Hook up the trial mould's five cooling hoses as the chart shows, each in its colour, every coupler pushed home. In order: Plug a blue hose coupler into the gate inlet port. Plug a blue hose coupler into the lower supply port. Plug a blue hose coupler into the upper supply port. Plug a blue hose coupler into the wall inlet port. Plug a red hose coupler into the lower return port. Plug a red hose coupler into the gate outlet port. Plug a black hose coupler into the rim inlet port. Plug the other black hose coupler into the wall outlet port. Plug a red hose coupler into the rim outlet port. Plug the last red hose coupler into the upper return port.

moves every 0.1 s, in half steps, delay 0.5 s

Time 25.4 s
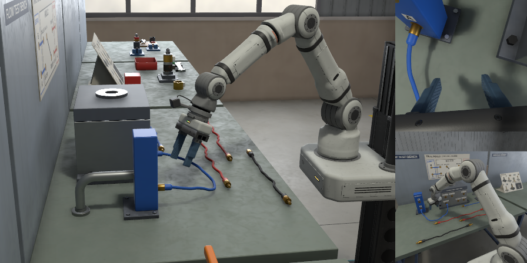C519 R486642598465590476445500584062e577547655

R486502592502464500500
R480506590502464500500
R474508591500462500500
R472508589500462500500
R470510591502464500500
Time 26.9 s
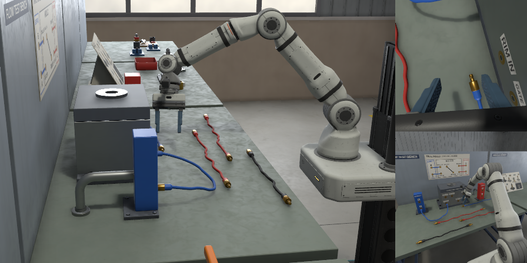C519 R474645672502590457400500497062e559553691

hold
R500516502500496500510
R500536504500490500500
R500554504500488500500
R502558502500488500500
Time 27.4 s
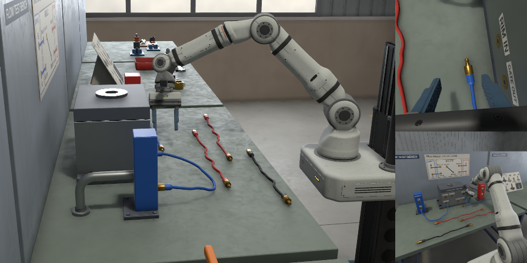C519 R472646679505590457401500488062e555558695

R502552502
R500540502
R502524500
R500512500
R500504500
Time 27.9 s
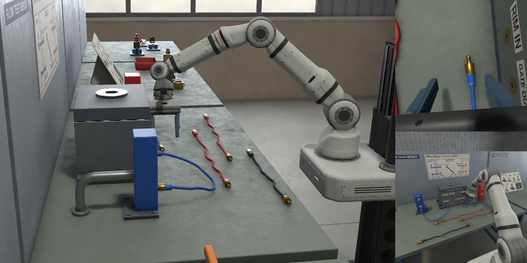C519 R472654680508590458402500481072e552561695

R500502500
R500502500500498500460
R500502500500498500460
R498502500502500502460
R500502500502500502460
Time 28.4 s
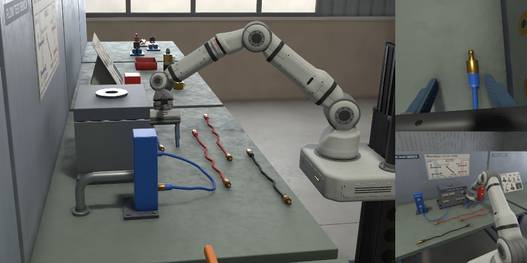C519 R472662680509590458402500480072e548565696

R500502498500500500460
R498502498498500500460
R498502500500500502466
hold
R498502498500500500500
hold
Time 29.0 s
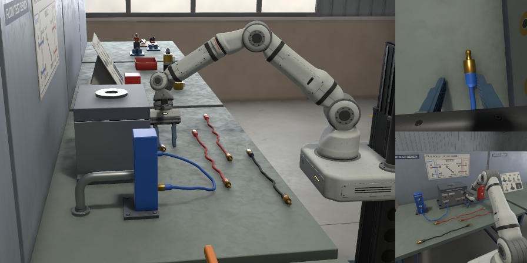C519 R472662680509591459402500479044e548565696

hold
hold
R508480496
R516460490500502500500
R521444472500512500500
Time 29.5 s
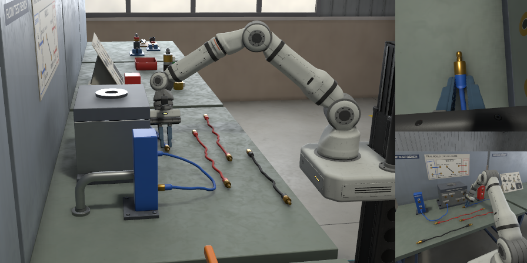C519 R472662680509591459402500479015e548565696

R523442452500522500500
R521448434500528500500
R517456426500532500500
R514464422498534500500
R514466422498536500500
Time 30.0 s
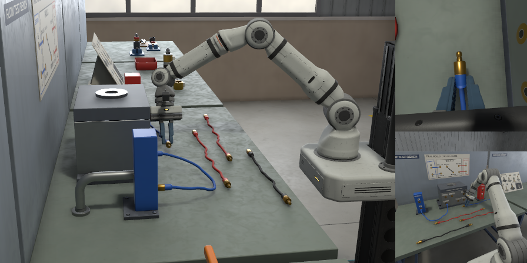C519 R474657678508591458402500480015e551562695

R514468420500536500500
R512472418500536500500
R512480416500536500500
R512484414500536500500
R512486412500536500500
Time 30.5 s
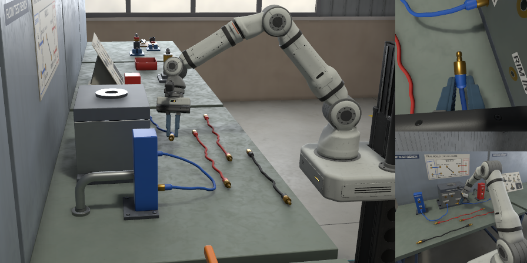C519 R478645660496591458400500509015e563550687

R512488412498534500500
R512488412498534500500
R512488412500536500500
R512488410500536500500
R514490412498536498500
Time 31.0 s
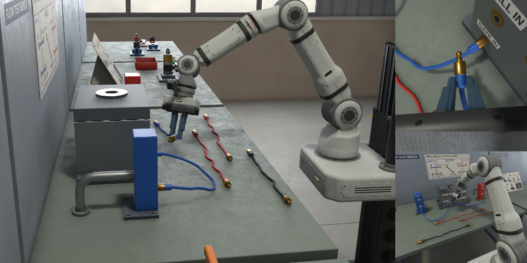C519 R482639637482591462409500541015e573544678

R514490412498536498500
R512488412500536500500
R512488412500536500500
R514490412498536500500
R514490414498536500500
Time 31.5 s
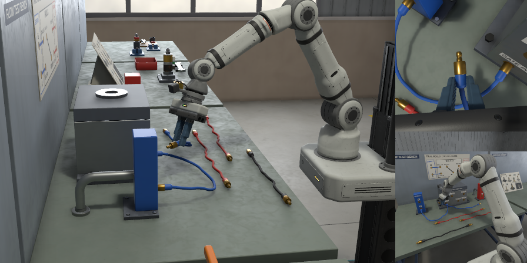C519 R485636613471591470427500568015e578543667

R514488414500536500500
R514488414500536500500
R512490416498536500500
R511492434498528500500
R509494454500520500500
